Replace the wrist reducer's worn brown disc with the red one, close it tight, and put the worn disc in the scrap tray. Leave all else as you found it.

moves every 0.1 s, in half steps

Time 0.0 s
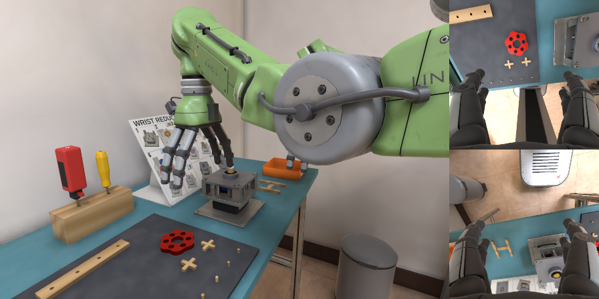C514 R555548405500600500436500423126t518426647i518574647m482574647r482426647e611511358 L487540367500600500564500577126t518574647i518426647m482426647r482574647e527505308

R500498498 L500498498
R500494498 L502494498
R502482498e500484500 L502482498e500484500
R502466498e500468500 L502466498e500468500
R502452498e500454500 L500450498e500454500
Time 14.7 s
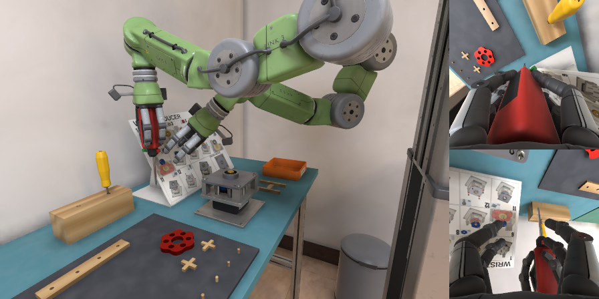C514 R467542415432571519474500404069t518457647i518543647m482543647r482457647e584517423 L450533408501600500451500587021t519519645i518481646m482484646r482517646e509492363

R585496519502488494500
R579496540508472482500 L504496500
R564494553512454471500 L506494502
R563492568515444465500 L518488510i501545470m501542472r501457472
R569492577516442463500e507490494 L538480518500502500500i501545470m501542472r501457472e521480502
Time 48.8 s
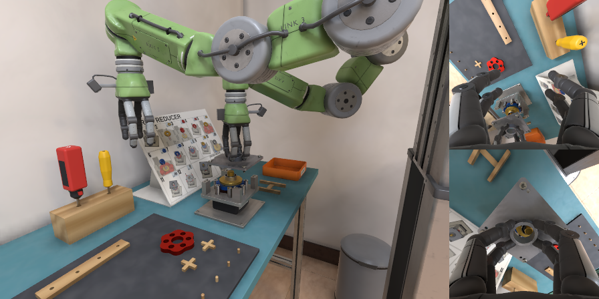C514 R509547421500600499526500403026t519479645i518521646m482521646r482478645e580510424 L448529395499600500445499584079t518548646i518453646m482453646r482547647e511486356

R569496573i502456473m502456474r502543475 L612536539499472497500
R576498578i502456472m502456473r502543474 L612536539499474497500
R579500579i502456472m502456473r502543474 L612536539499474497500
R579502579i502456473m502456474r502543475 L611536536501474498500
R576514576i502456473m502456474r502543475 L609536535501474498500
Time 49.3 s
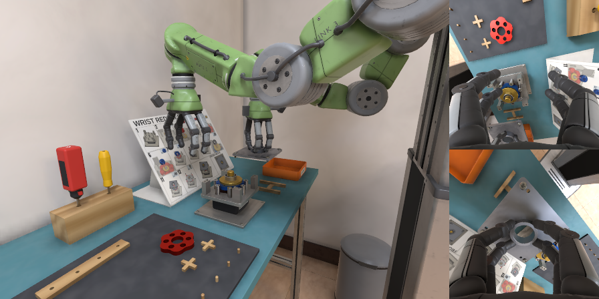C514 R528548441499600499526499403026t519479645i518521646m482521646r482478645e598509422 L477538405499600500427499568079t518548646i518453646m482453646r482547647e527496352

R572532572503498499500i502456473m502456474r502543475 L607536535501474498500
R556562557i502456473m502456474r502543475 L604534536501472498500
R540586539i502456473m502456474r502543475 L597534532501474498500
R521596522i502456473m502456474r502543475 L578536526501480498500
R508596508i502456473m502456474r502543475 L555540519501488498500
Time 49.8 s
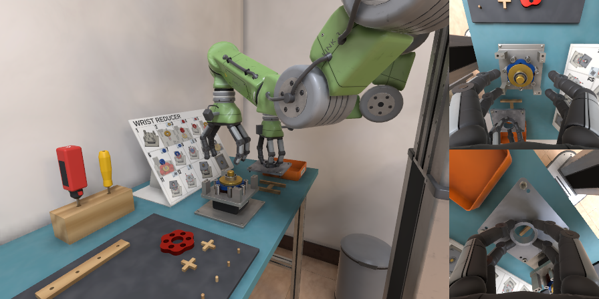C514 R539567452500600499527499404026t519479645i518521646m482521646r482478645e605512415 L500547413499600499414499551079t518548646i518453646m482453646r482547647e535504348

R502584501i502456473m502456474r502543475 L528536510
R501568498i502456473m502456474r502543475 L512526503
R501546498i502456473m502456474r502543475 L504512500
R502530496i502456473m502456474r502543475
Ri502456473m502456474r502543475
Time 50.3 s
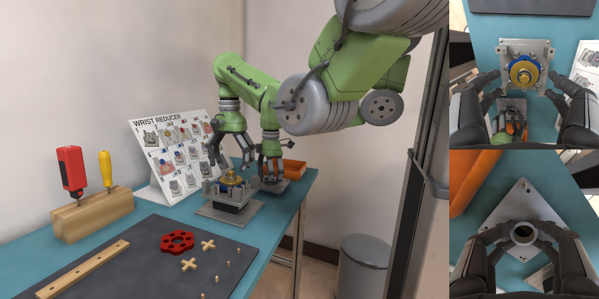C514 R539581453500600499527499404026t519479645i518521646m482521646r482478645e606515415 L503552415500600500414500550079t518548646i518453646m482453646r482547647e536507347

R501502498i502456473m502456474r502543475
Ri502456473m502456474r502543475
Ri502456473m502456474r502543475
Ri502456473m502456474r502543475
Ri502456473m502456474r502543475 L501500498
Ri502456473m502456474r502543475
Ri502456473m502456473r502543475
Ri502456473m502456473r502543475
Ri502456473m503456474r503543475
Ri503456473m503456474r503543475
Ri503456473m503456474r503543475
R499498497t498530484i503456473m503456473r503543475 L499500497
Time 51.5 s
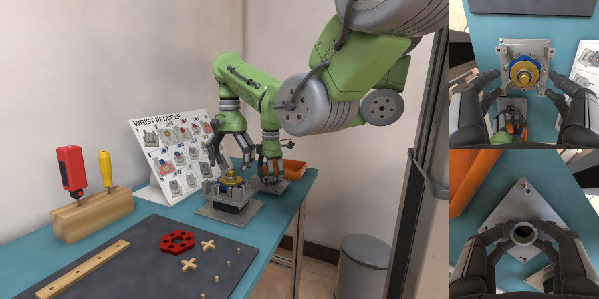C514 R539581452500600500527500404026t519479645i518521646m482521646r482478645e606515415 L503552414500600500414500550079t518548646i518453646m482453646r482547647e536507347

Ri503456473m503456473r503543475
R499498497i503456473m503456473r503543475 L499500497
Ri503456473m503456473r503543475
Ri503456473m503456473r503543475
Ri503456473m503456473r503543475
R501500498t499516494i502475490m502475490r502524491 L502510496
Rt500499500i500499500m500499500r500501500 L502528496501500498500
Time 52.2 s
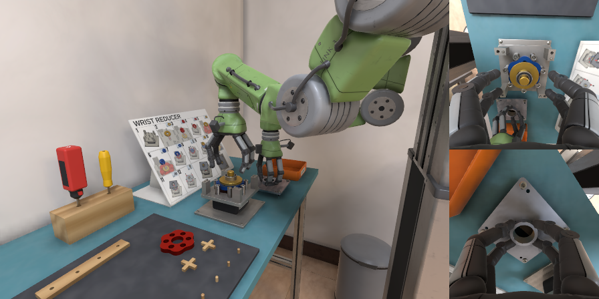C514 R539581452500600500527500404027t519478645i518521646m482521646r482477646e606515415 L503554414500600500414500550079t518548646i518453646m482453646r482547647e536507347

Ri500501500m500501500r500499500 L501544498
Rt500499500i500501500m500501500 L500552500
Rt500499500i500501500m500501500r500499500 L501548498
Rt500499500i500502500m500502500r500499500 L501532498
Rt499493500i500508500m500508500r500493500 L501518498t500494500i500506500m500505500r500495500
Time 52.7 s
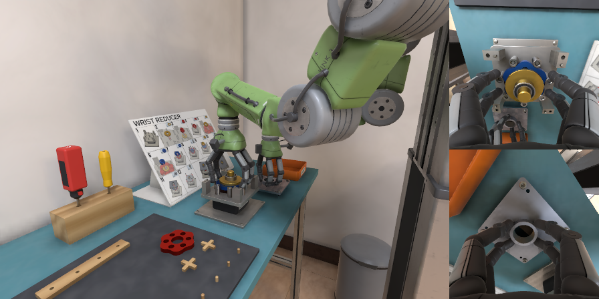C514 R538581452500600500527500404034t519475646i518525646m482525646r482474646e606515415 L502565414501600500414501550079t518548646i518453646m482453646r482547647e537511346

Rt499491500i500510500m500510500r500492500 L501508498
Rt499493500i500510500m500507500r500494500 Lm500505500r500495500
Rt500498500i500507500m500502500r500498500 Lt500501500i500505500m500501500r500500501
Ri500502500 Lt500496500i500506500m500507500r500494500
Ri500498500 Lt500487499i500518498m500519498r500481498
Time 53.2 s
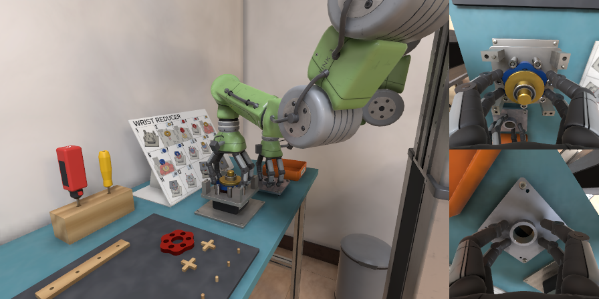C514 R539581452500600500527500404052t519467646i518535646m482532646r482468646e606515415 L502566414501600500414501550069t519543647i518458646m482457646r482545647e537511346

Lt500478497i500529495m500530495r500469494
Lt500477496i500531493m500532493r500466493
Ri500498500 Li500531493m500532493
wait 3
Ri500499500
hold
hold
Rt500501501i500499501
hold
R503494499t500503500i500496500m500496500r500503500 L503494499
R503474499t500505500i500494500m500495500r500504501 L503480499
R500448500t500505500r500504500 L502464501
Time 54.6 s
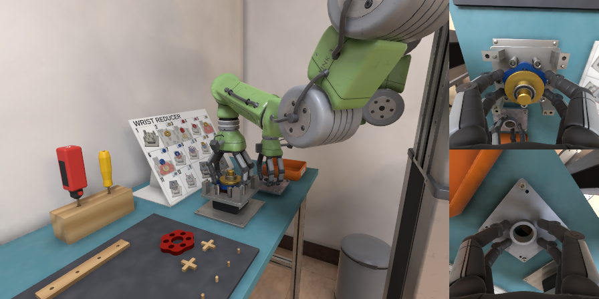C514 R539579452500600500527500404042t519471646i518529647m482529646r482470646e606514415 L502564414501600500414501550066t519541647i518459646m482458646r482543647e537511346

R499420497t500501500i500499500m500499500r500501500 L500452500
R497404492t500506498i500490497m500491498r500509498 L500450496
R483400480t500501500i500499500m500498500r500502500 L492452488
R469412465497496501500t500506499i500492498m500492498r500508498 L479462472
R460438455493482506500t500498501i500504501m500503501r500498501 L456476449
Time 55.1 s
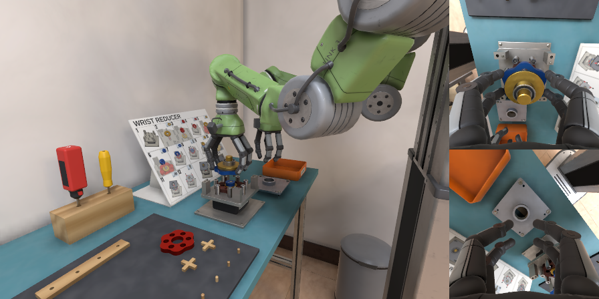C514 R535557449499600500528500404030t519476646i518522646m482523646r482476646e604511418 L500553411500600500414500550066t519541647i518459646m482458646r482543647e536508345

R455462448491468511500m500503501 L442490427
R449482441487458514500 L432496415
R441492434487454516500 L429498411
R435498427487456516500 L427500410
R430500425487456516500 L427500410
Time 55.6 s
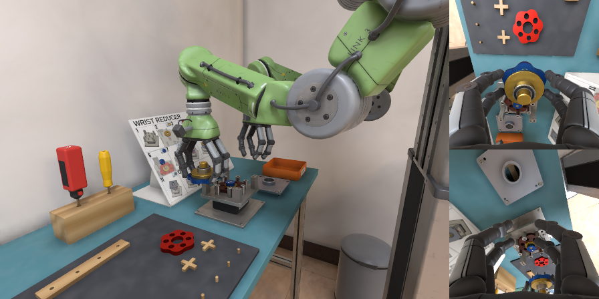C514 R521552433489599488559497420035t519474647i518526646m482526646r482474647e599512422 L483552391501600501414501550066t519541647i518459646m482458646r482543647e538506340

R429500422486456518500 L427500410
R432500425486456518500 L426498412
R442500436486458518500 L426498412
R454504450487464514500 L425498410
R466520462492480509500 L428500409
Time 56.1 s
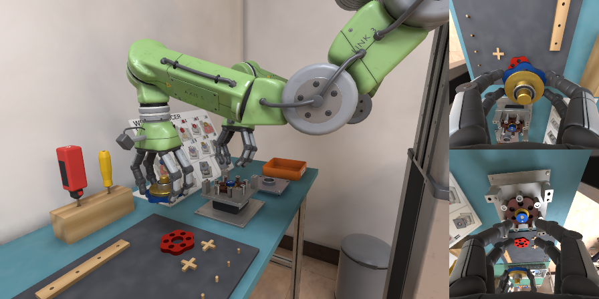C514 R504552415484595472585499447036t519474647i518526646m482526647r482474647e588514424 L464552368501600501414501550066t519541647i518459646m482458646r482543647e534504341

R477530473 L429506411
R491530485 L436526416
R500520496 L451554427
R502510501 L475582450
L494596474
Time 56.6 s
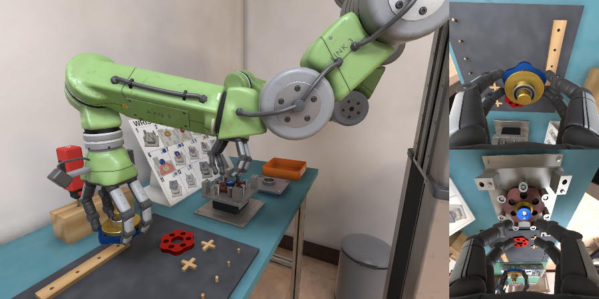C514 R501558411483594470586500450036t519474647i518526646m482526647r482474647e586516425 L449563348502600500414501550066t519541647i518459646m482458646r482543647e525507340

L507594488
L509580495
L507556499
L504536500
L504522502
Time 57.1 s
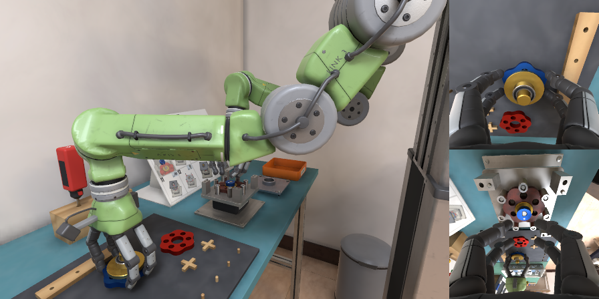C514 R501558411483594470586500450036t519474647i518526646m482526647r482474647e587516425 L450581346501600500414501550066t519541647i518459646m482458646r482543647e526511340

L502516501
L502508501
hold
L504504500
hold
hold
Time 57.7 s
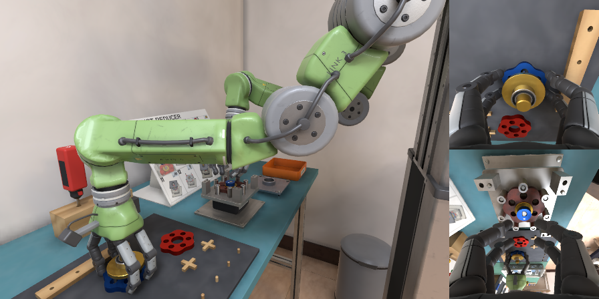C514 R501558411483594470586500450036t519474647i518526646m482526647r482474647e586516425 L450584346500600500414500550066t519541646i518459646m482458646r482543646e526512340

hold
hold
L502498501500500500500
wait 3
L503498499
R502506501 Lt500488499i501518498m501518498r501482498
R504520502 Lt500499500i500502500m500502500r500498500
